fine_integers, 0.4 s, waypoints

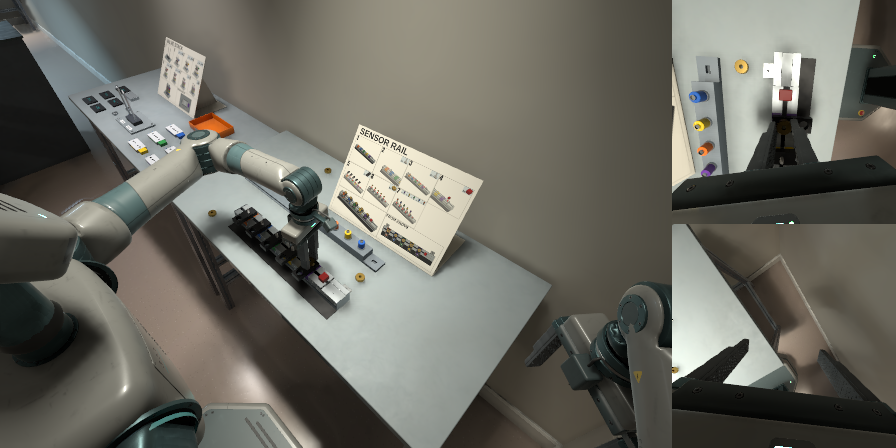R 525 -499 245, 0 0 -100, -65 -76 0, 128. L 526 87 79, 0 0 -100, -98 -20 0, 26. Base. Camera 174 -387 814, 48 51 -71, 71 -70 -1
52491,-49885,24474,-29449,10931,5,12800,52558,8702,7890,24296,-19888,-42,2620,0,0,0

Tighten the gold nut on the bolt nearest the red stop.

52493,-49891,24426,-29455,10936,-3,12800,52625,8686,7913,11872,-29085,-53,1820,1,-11,0
